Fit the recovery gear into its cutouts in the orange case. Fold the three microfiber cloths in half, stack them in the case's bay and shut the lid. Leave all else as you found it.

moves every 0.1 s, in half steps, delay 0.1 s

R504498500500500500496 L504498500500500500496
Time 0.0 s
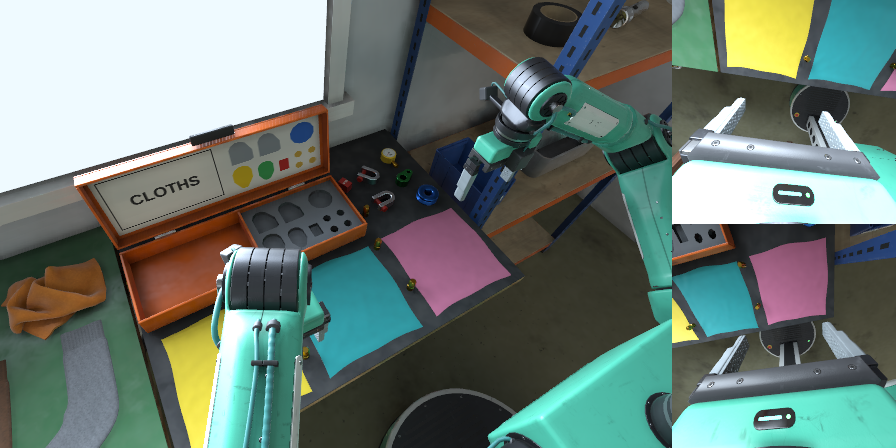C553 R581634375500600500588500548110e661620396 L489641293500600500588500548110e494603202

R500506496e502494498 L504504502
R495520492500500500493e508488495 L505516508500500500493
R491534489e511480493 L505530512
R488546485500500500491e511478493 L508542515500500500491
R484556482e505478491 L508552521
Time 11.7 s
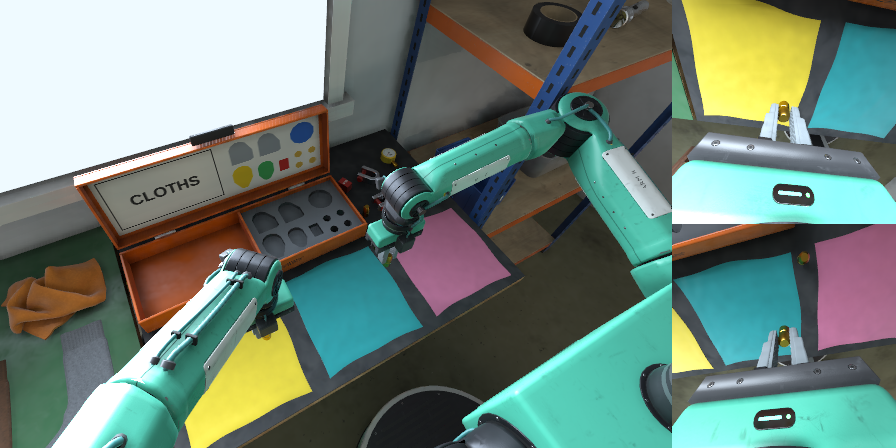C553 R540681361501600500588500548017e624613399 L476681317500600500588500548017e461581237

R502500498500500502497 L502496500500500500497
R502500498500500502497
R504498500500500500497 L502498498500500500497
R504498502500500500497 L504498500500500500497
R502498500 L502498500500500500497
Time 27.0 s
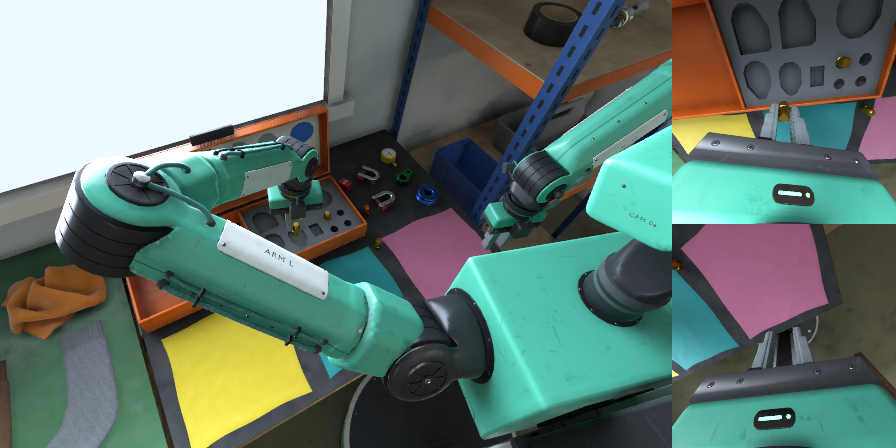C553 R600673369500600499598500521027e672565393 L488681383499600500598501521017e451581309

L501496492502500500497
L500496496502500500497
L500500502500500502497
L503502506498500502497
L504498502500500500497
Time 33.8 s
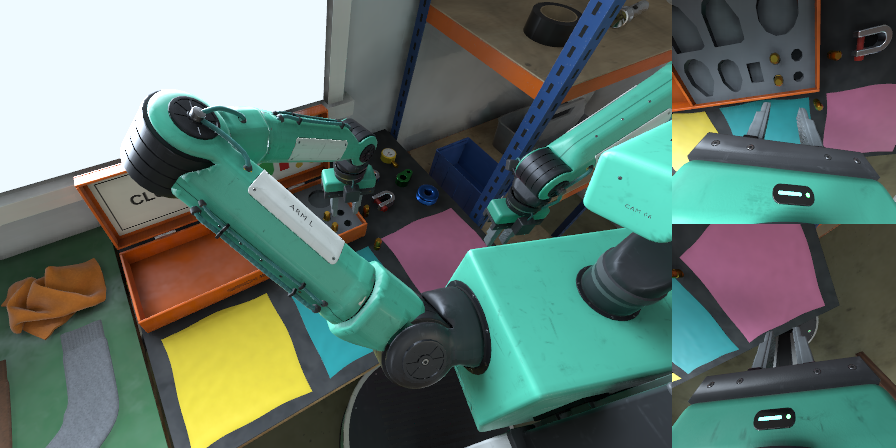C553 R601673370500600500598500519027e674565394 L515678390500600500598500521040e459578332

L473488493502492502500
L467486493502490502500
L461486492502488502500e488498465
L455486489502484502500
L452486485504482502500
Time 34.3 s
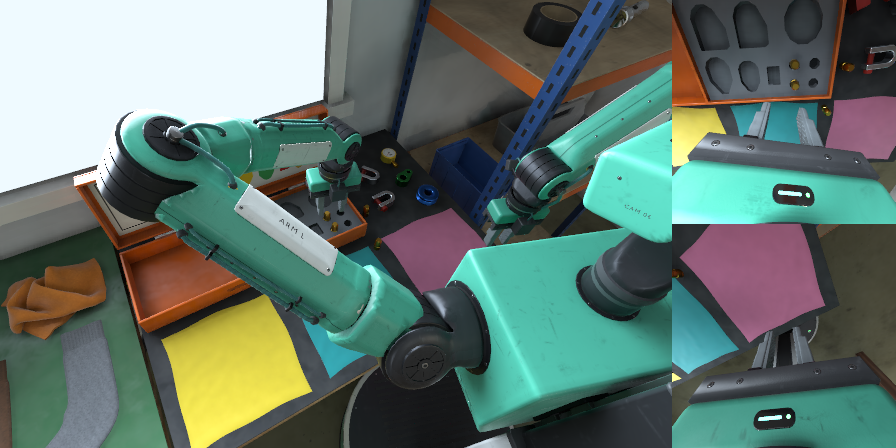C553 R601673369500600500598500519027e674565394 L506675389499600502595500530040e455578323

L450486481504482502500e483508450
L448486479504482502500e484508447
L447488477504480500500e480516442
L449490473504478498500e480524440
L453494471502478498500
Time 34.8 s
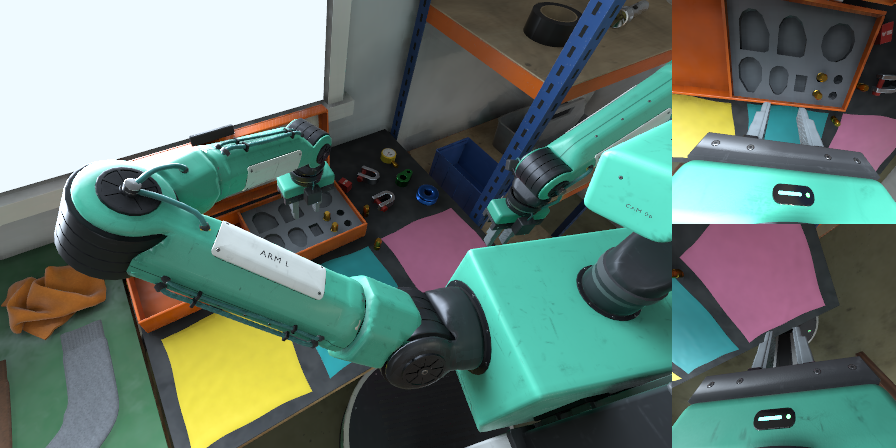C553 R601673369500600500598500519027e673565394 L493672384499600506589499546040e449582307

L456500468502480496500
L462504468503480494500
L469508469503480492500
L477512470501482490500
L487518473501484488500
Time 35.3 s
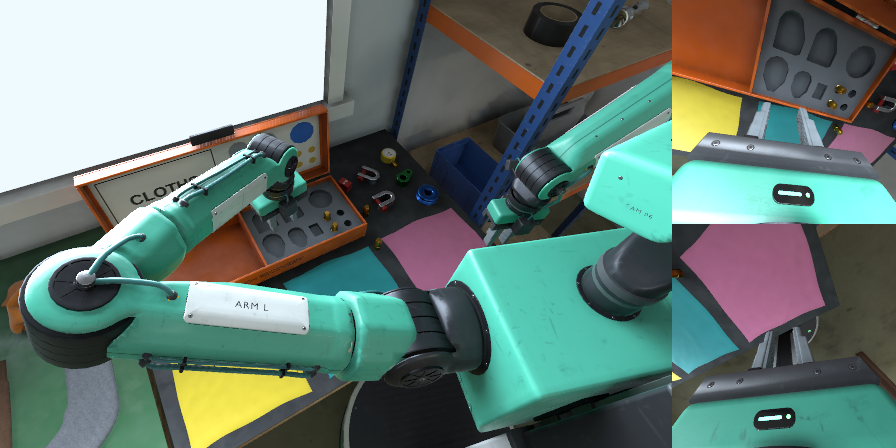C553 R601673369500600500598500519027e673565394 L480673376505599509577491563040e442595289

L496522478501486488500e484566465
L504526483501488486500e483580474
L515528488498492484500e485582488
L525528493499496486500e486584499
L534528498499498486500e487592507
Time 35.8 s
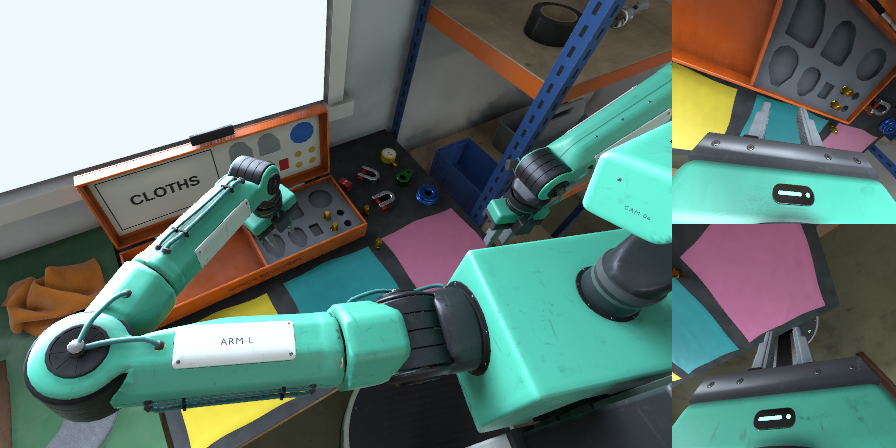C553 R601673369500600500598500519027e674565394 L480681371518598510567480571040e438615280

L543526506499502486500e490594519
Re500500502 L551524511499506486500e491590531
L558522514499508488500e496588543
L573518523501512488500e498588561
L573516523499514490500e501574564
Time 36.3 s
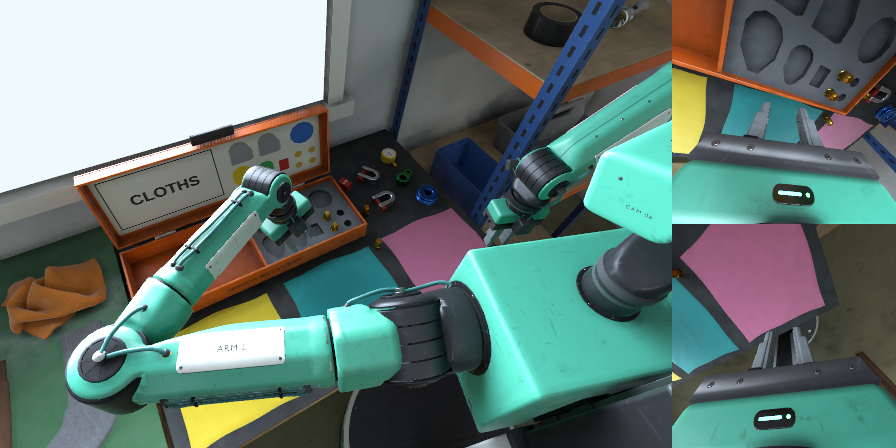C553 R601673369500600500598500519027e674565394 L494688374530595508567473569040e435637285

L569508521499514494500e503552566
L571502521500516496500e508544578
L569498521500520500500e511538583
L566496519500520502500e513528583
L566494517500520504500e515516585
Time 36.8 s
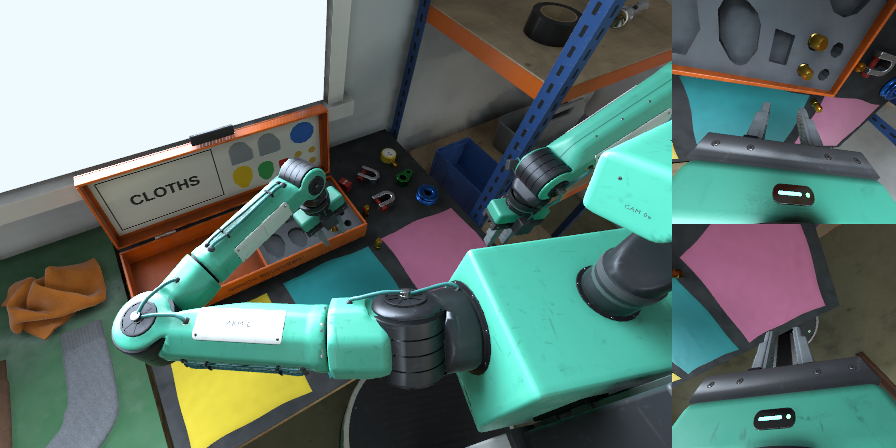C553 R601673369500600500598500519027e674565394 L512690381534594502577471557040e437652305

L562492514501520508500e517506585
L558488512501520510500e519498584
L553488511503520510500e520492578
L547488509503518512500e522486574
L543488508503516514500e524478572
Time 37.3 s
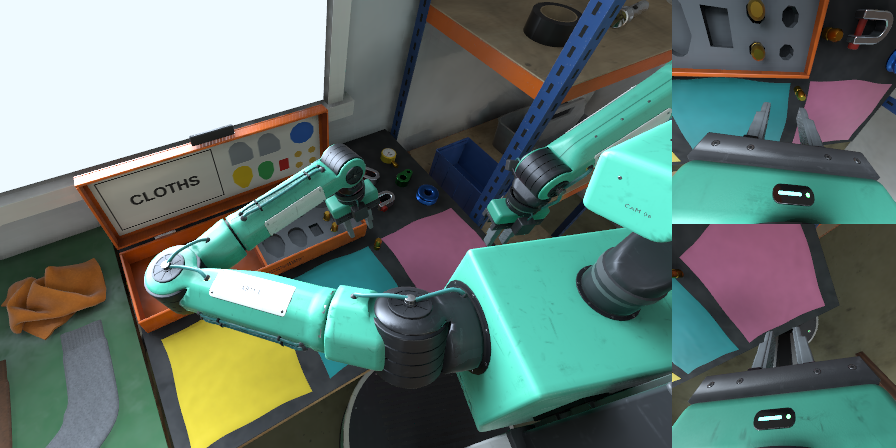C553 R601673370500600500598500519027e673565394 L528688385526596497588477541040e442653328

L537488506503516514500e523472566
L533488505503516514500e522472560
L528490503503512514500e524474554
L523490504503510514500e521472546
L519490504503510514500e520472542
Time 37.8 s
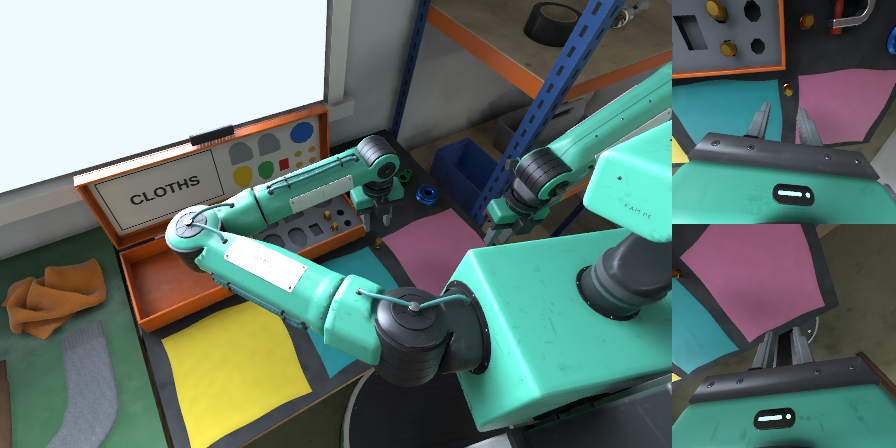C553 R601673370500600500598500519027e674565394 L537685387513599497595489528040e448646345

L514492503503510512500e518474534
L512492501503508510500e515478527
L510492501503506510500e515482525
L508494501501504508500e512484521
L506496499501502506500e510490515
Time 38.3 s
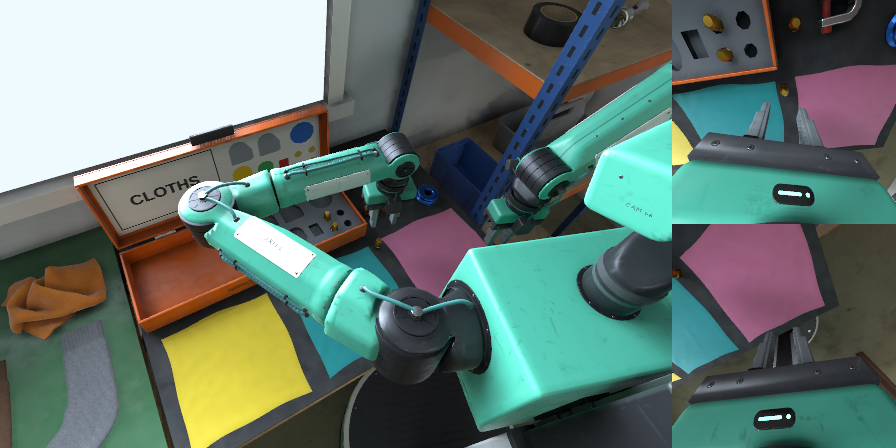C553 R601673369500600500598500519027e673564394 L540683388502600500598498521040e452639354

Le503494506
hold
L502498498500502500500
hold
hold
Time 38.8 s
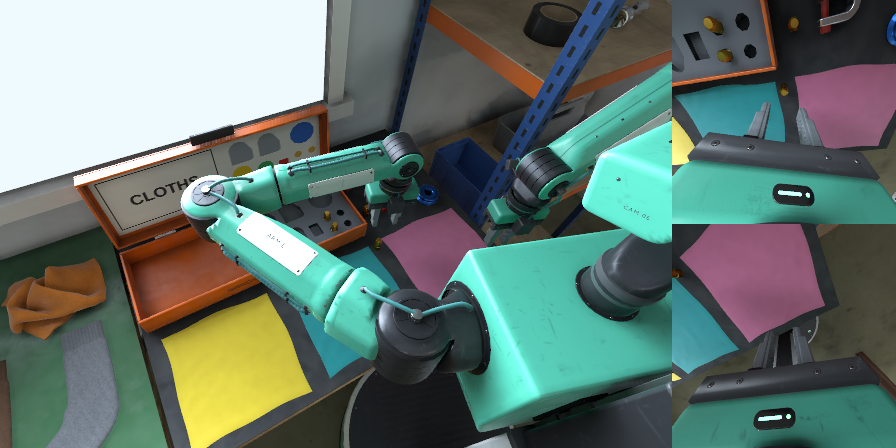C553 R601673369500600500598500519027e674565393 L540683388500600500598500519040e454637356

L502512498
L502526498500500500503
L502538498
L500546498502500500496
L500550498502500500497
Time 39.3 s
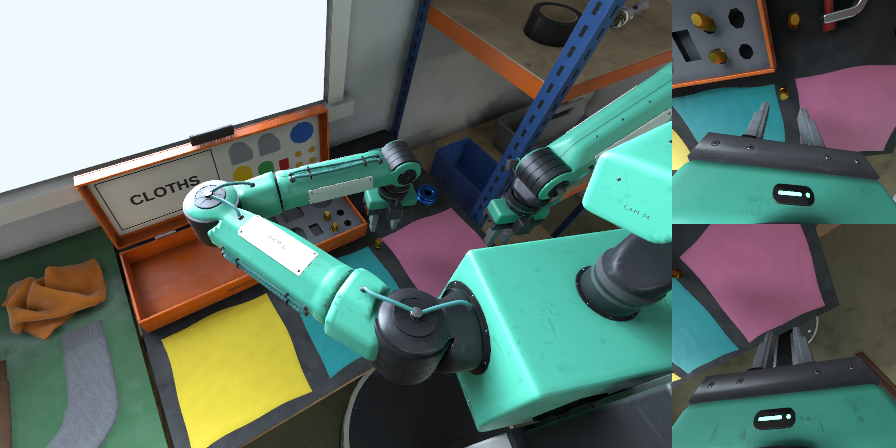C553 R601673370500600500598500519027e674565393 L540690388500600500598500519043e454640356

L502552498
L502550500500500502497
L502548502
L502538500500500500497
L500524498
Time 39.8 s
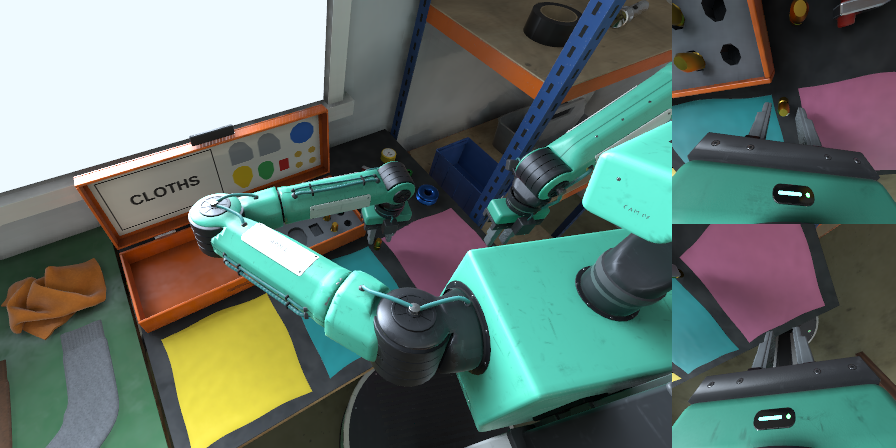C553 R601673370500600500598500519027e674565393 L540704388500600500598501519034e454648355

L500510498
L502502500502500500500
L502498500
hold
L502498498500500500497
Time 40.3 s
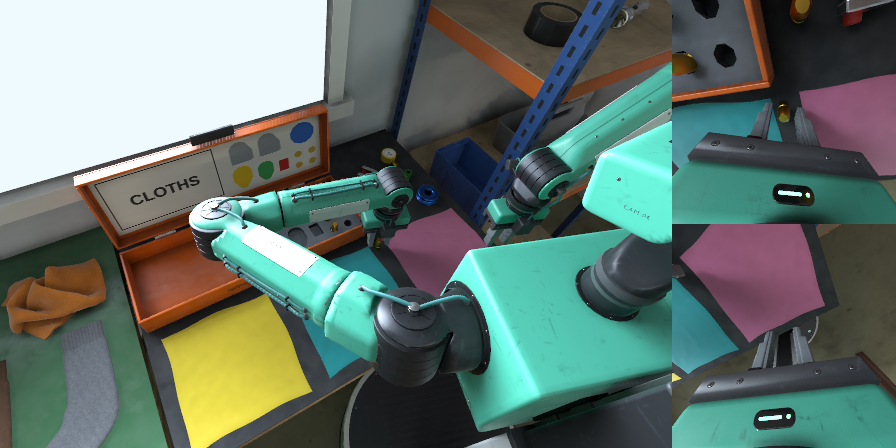C553 R601673369500600500598500519027e674565393 L540706388500600500598500519034e454650354

L502498498500500500497
L502498498500500500496
hold
L500498498500500500497
hold
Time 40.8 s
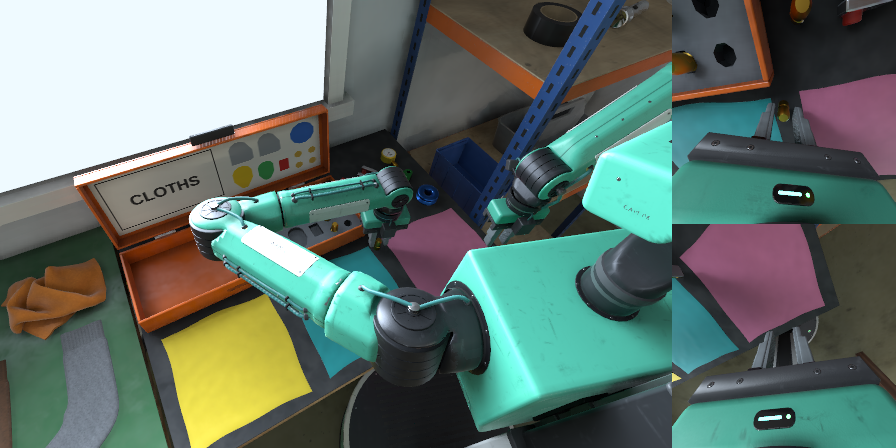C553 R601673369500600500598500519027e674565393 L540706388500600500598500519024e454650354

L502498498500500500497
hold
L502498500500500500497
hold
L502498500500500500497
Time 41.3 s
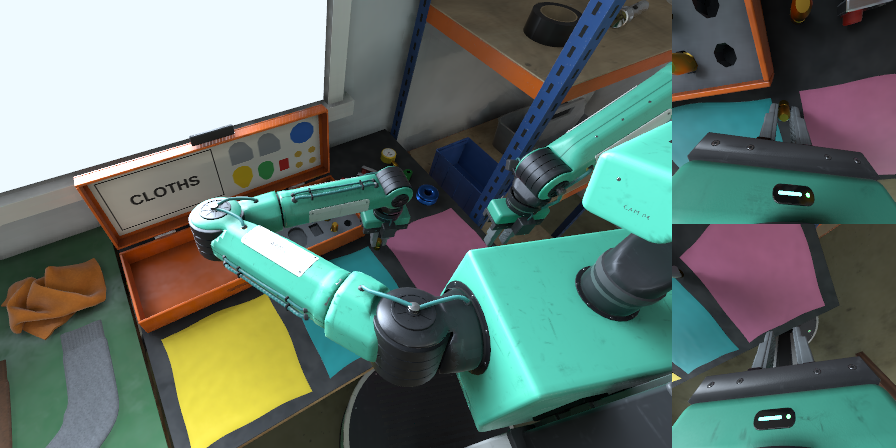C553 R601673369500600500598500519027e674565393 L540706388500600500598500519018e454650354

hold
L502498498500500500497
L500498498500500502497
L500498498500500502497
L502498498502500500497
L502498498502500500497
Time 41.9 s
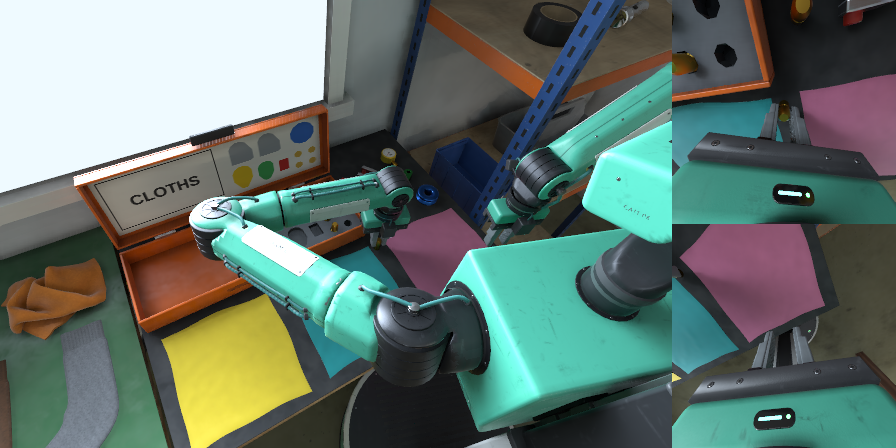C553 R601673369500600500598500519027e674565393 L540706388500600500598500519017e454650354

L502498498500500500497
L502496500500500500497
L502484500500500500497
L502468498500500500497e500480504
L502450500500500500497e496468504
L500440502498500500497
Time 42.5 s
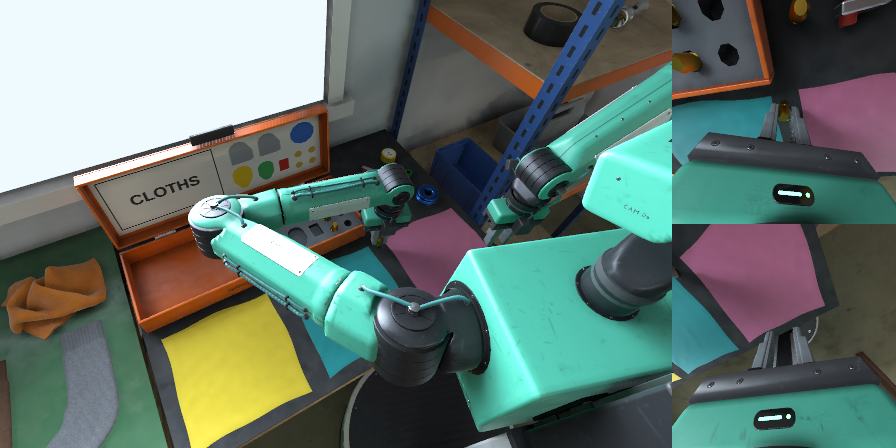C553 R601673370500600500598500519027e674565393 L540703388500600501598500519017e454648355

L498442502498500500497
L495450507500500500497
L484460520500500500497
L472468537500500500497
L459476551
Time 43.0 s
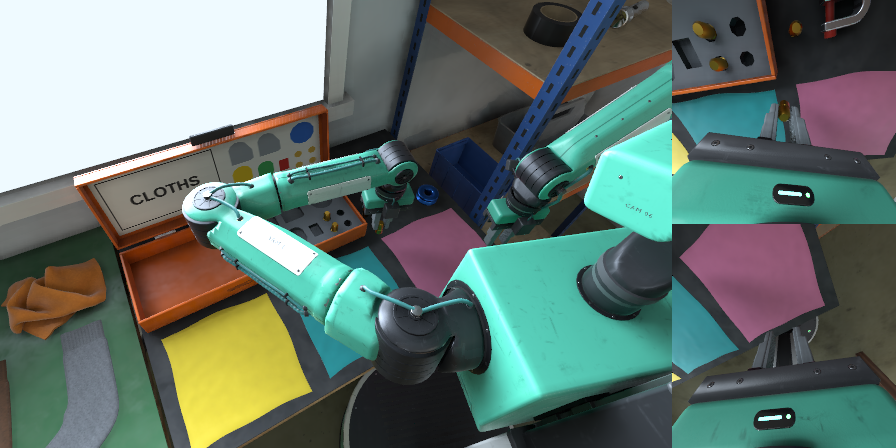C553 R601673369500600500598500519027e673565394 L538689391500600500598500519017e453641355

L451482555500498500497
L449490552500498500497
L448500544
L447510536
L447516528
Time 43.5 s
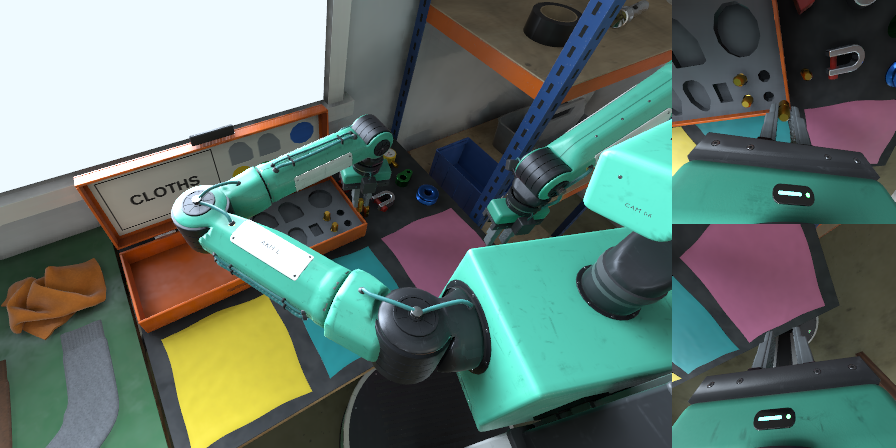C553 R601673370500600500598500519027e673564394 L525686405501600499598500520017e450639351

L459522516
L477528506
L488528503e497508494
L496522500e498502496
L500510498
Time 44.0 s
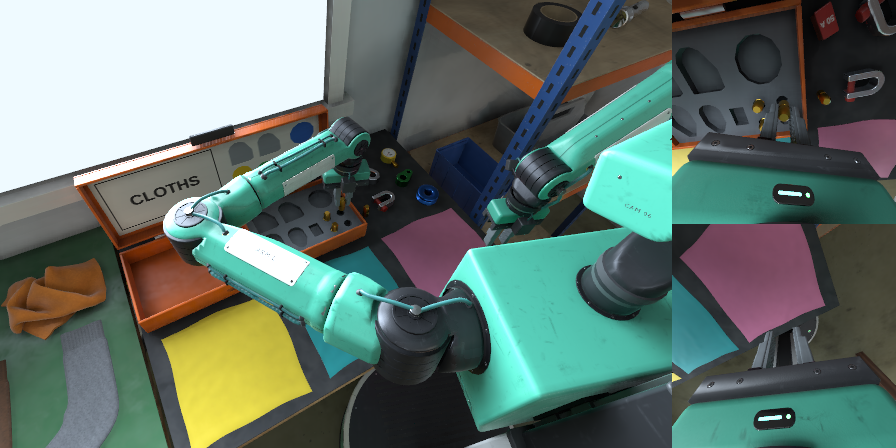C553 R601673369500600500598500519027e673564394 L515693409500600499598500520017e448641346

L502502498500502500497
L504498498500502500497
L504498498500500500497
L502496498500500500497
L502496500502500500497
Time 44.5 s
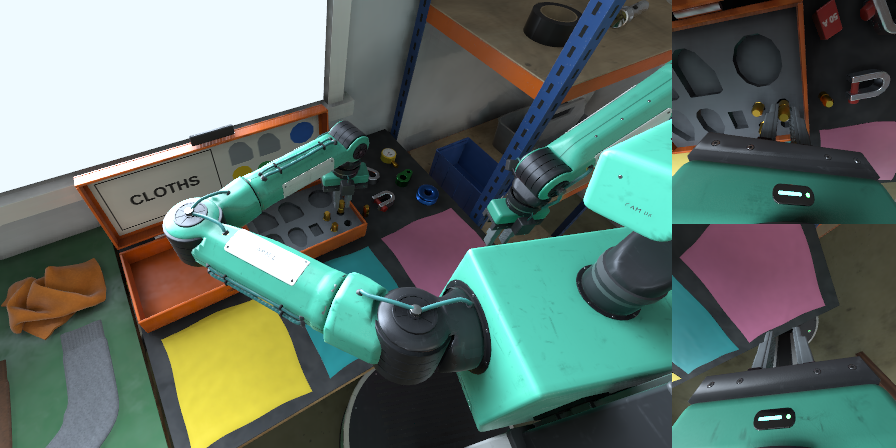C553 R601673369500600500598500519027e673564394 L515694409500600499598500519017e447641346

L502498500502500500497
L502498498
L502498498500500502497
L502498498500500502497
L502498498500500500497
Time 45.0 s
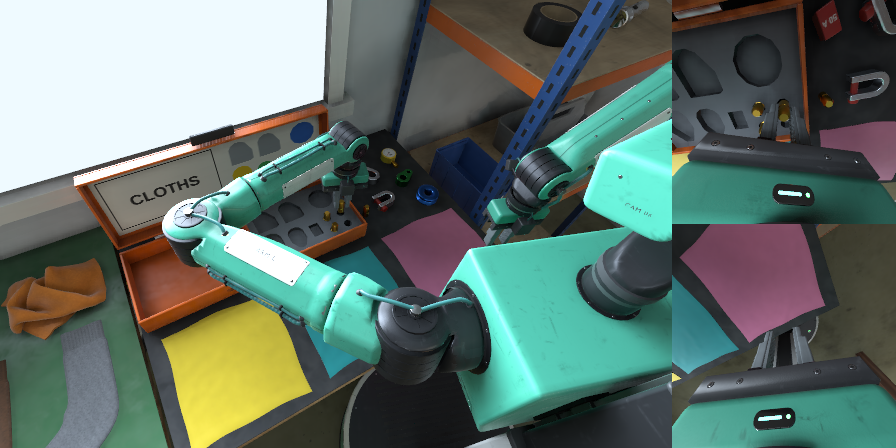C553 R601673369500600500598500519027e673564394 L515694409500600500598500519017e447641346

L502498496500500500497
L499500494
hold
L502500498500500500497
L502504498500500500497
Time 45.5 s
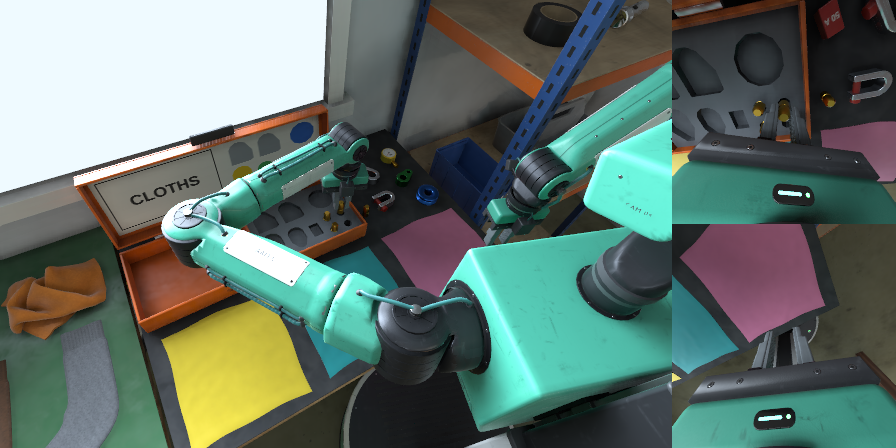C553 R601673369500600500598500519027e673564394 L515695409500600500598500519017e447641345

L502506498500498500497
L502508498500498500497
L502508498500500500497
L502508498500502500497
L502508500500500500497
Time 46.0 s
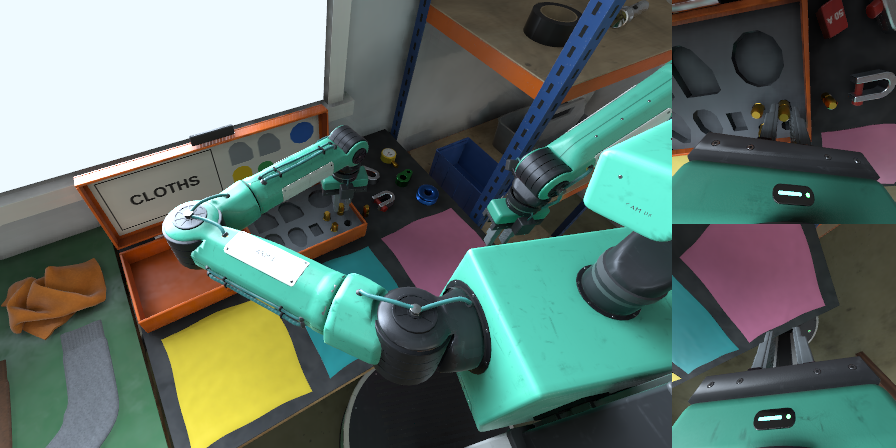C553 R601673369500600500598500519027e673564394 L515697409500600500598500520017e447643345

L502508500500500500497
L502508498500500500497
L502508498500500500497
L502508498500500500497
L502504498500500500497
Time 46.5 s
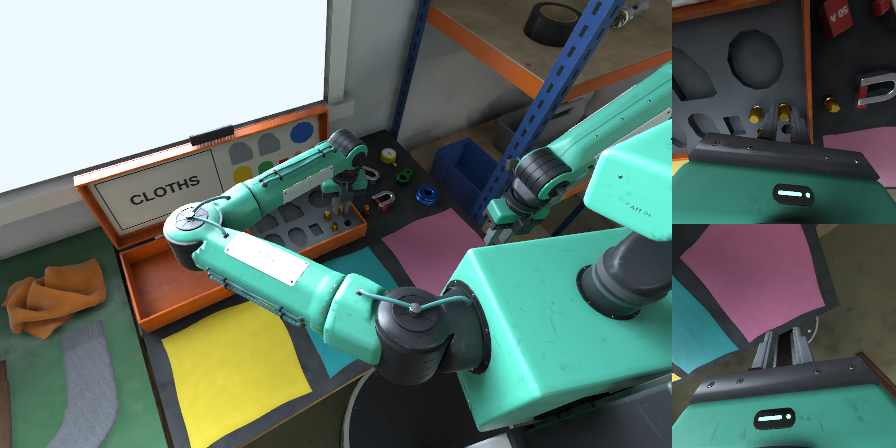C553 R601673369500600500598500519027e673564394 L515700409500600499598500520017e447644345

hold
hold
L502500498500500500514
L502500498500500500510
hold
hold
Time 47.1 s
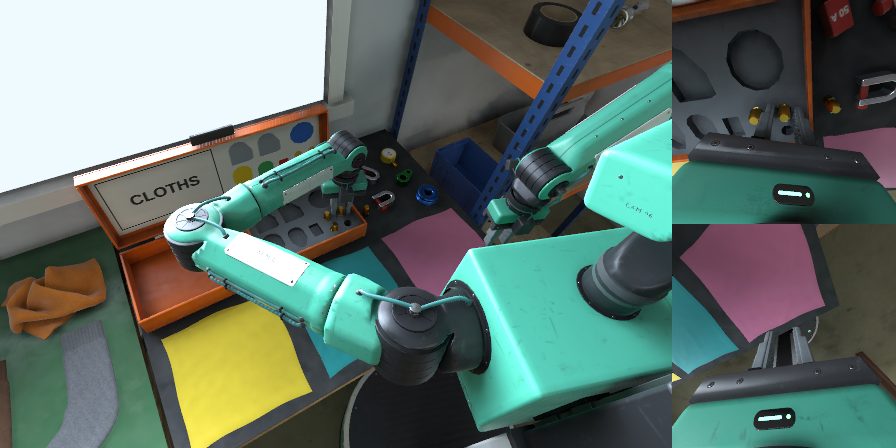C553 R601673369500600500598500519027e673564394 L515700409500600500598500520027e447644345

L502498498
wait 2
L502484498
L502470498
L502462500
L504460502
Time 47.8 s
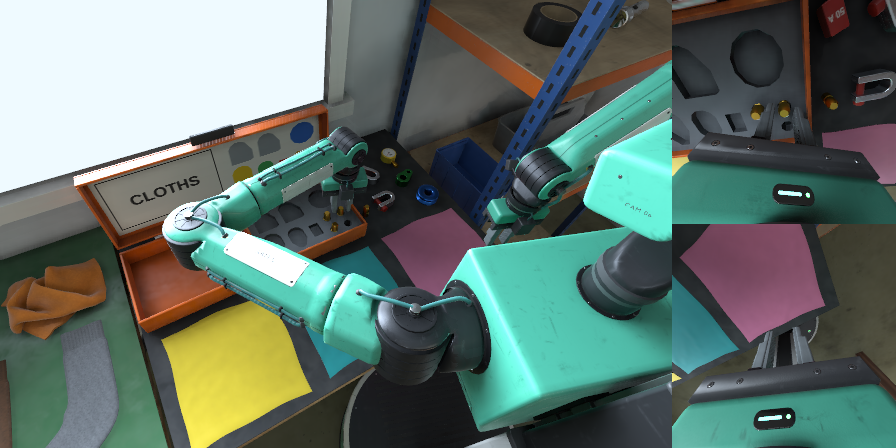C553 R601673369500600500598500519027e673564394 L515697408501600500598500520027e447643345

L510466503500508500500
L519478506500516502505
L531486509500526502500
L539490512500534500500
L541492512500536500500e522494536
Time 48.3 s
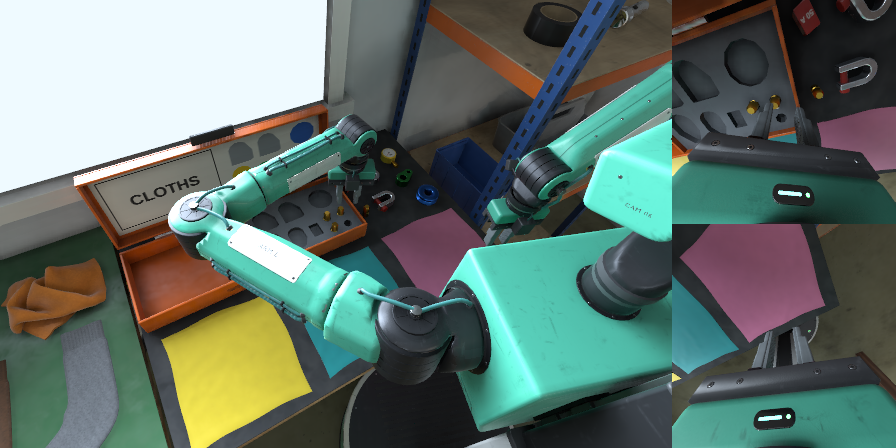C553 R601673369500600500598500519027e673564394 L520690410500600500600500504032e449641349

L537494510502536500500
L533498509502534500500
L529502509500532500500
L525506507500530500500
L525508507500528500500
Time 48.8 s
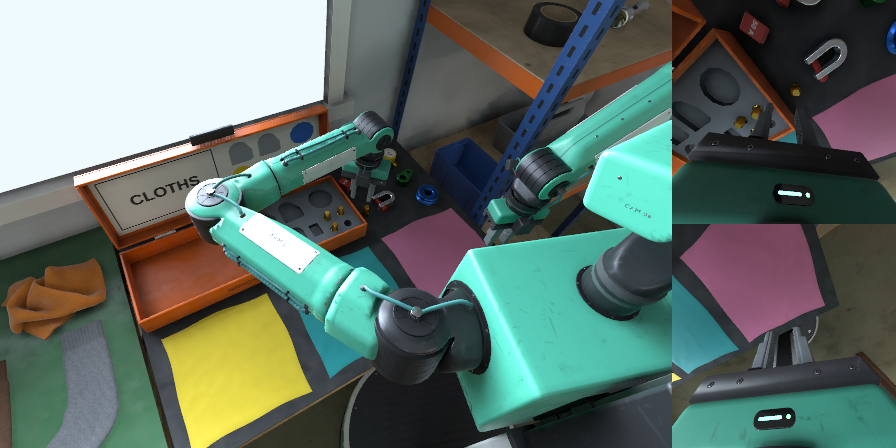C553 R601673369500600500598500519027e673565393 L529690414500600500596500472032e454640357

L521510506500526500500
L519510504500522500500
L512506501500516500500
L508504499502510500500
hold
